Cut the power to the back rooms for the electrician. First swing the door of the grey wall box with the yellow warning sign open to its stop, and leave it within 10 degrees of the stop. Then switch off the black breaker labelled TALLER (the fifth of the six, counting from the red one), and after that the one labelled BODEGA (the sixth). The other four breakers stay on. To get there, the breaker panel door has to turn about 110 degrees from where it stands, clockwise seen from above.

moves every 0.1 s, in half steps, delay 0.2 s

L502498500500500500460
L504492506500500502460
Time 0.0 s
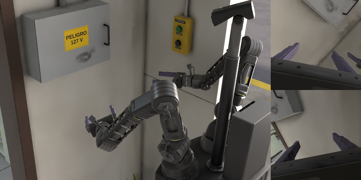C527 R531720710405507532532504595110e634650650 L463720614479510597590463523110e529650528

R502498498 L507480514498498502460
L514462529498496504500
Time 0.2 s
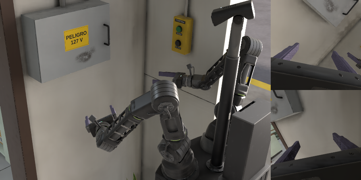C527 R531720711405507532532504595110e633650651 L463720615479510597590464523110e530650528

L521444545498496508500
L525434556495494510460
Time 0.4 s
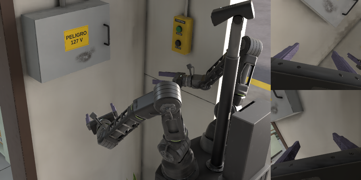C527 R531720710405507532532504595110e634650650 L464717617478511597590464524110e532650527

L522426561493492510460
L522424561493492510460
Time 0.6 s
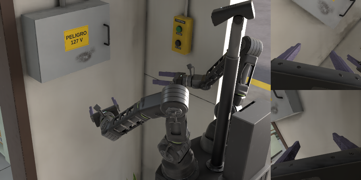C527 R531720710405507532532504595110e634650650 L466711623476511596591468526094e537651523

L520424563495492510464
L518424563495492510500
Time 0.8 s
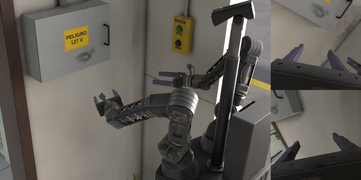C527 R532720710405507532532504595110e634650650 L469702630473513595591472530076e544652519

L516424563495494510500
L514422565495494510500
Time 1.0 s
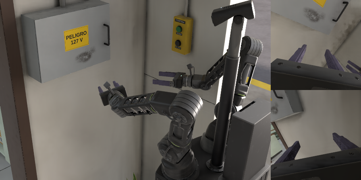C527 R532720710405507532532504595110e634650650 L471692639469514594591477534054e547654517

L512424565495492510500
L510424565495492512500
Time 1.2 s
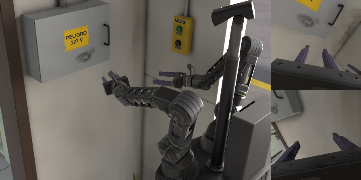C527 R532720710405507532532504595110e634650650 L472686644467515593591480536045e547654517

L508422565495492512500
L508422565493492512500
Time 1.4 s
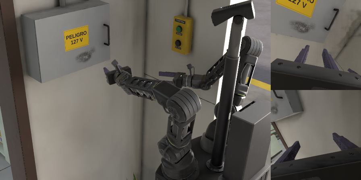C527 R532720710406507532532504595110e634650650 L474676654463516591591486540045e544652521

L506422564493492512500
L506426560495494510500
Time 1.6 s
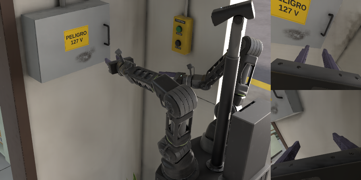C527 R532720710406507532532504595110e634650650 L475667661459517590590491543045e540650525

L505432552497494510500
L504444540498494508500
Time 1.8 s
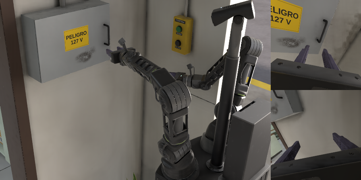C527 R532720710406507532532504595110e634650650 L476661667457517589589494545045e538649527

L502462526498496506500
L503478514500498504500
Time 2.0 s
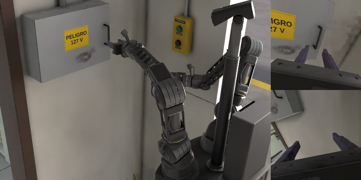C527 R532720711406507532532504595110e634650650 L476653674454517587588498547045e532648534

hold
hold
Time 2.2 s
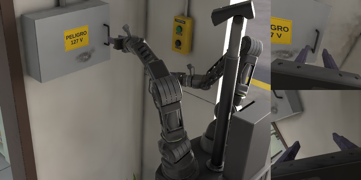C527 R532720711406507532532504595110e634650650 L477651676453517587588500548045e531648535

hold
hold
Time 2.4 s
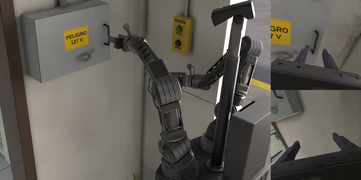C527 R532720710405507532532504595110e634650650 L476651676453517587588500548045e531647536

hold
L502498496
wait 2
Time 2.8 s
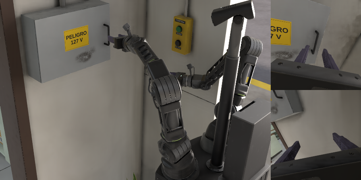C527 R532720710405507532532504595110e634650650 L476651676453517587588500548045e531647536

L500498498
hold
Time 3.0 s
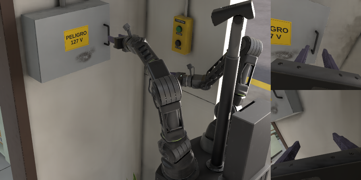C527 R532720710405507532532504595110e634650650 L477650676453517587588500548045e531647535

L500498498500500500493
L496502506
L487506521500500500489
L478508537
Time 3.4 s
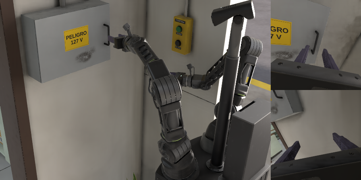C527 R532720710405507532532504595110e634650650 L476650676453517587588500548045e531647536

L471510544502498502491
L469510548
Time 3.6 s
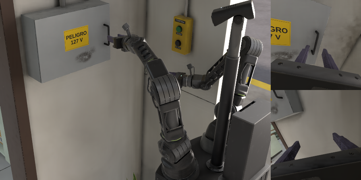C527 R532720710405507532532504595110e634650650 L475651678453517587588500548039e529647538

L471508546502500500496
L478506537502500500500
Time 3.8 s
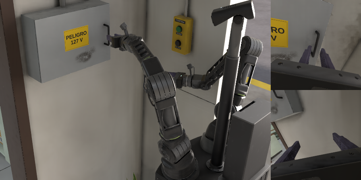C527 R532720710406507532532504595110e634650650 L472652683452516586587500548030e525647543

L485502523502498502474
L493498512
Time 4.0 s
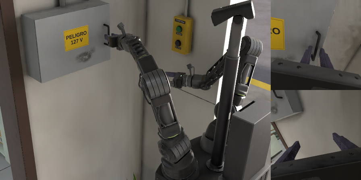C527 R531720711406507532532504595110e634650650 L468654689452516586587500549026e521648548

L498498502500500500500
L498498498
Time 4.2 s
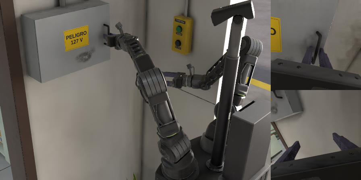C527 R531720711406507532532504595110e634650650 L466654692451516586587500549017e519648551

hold
hold
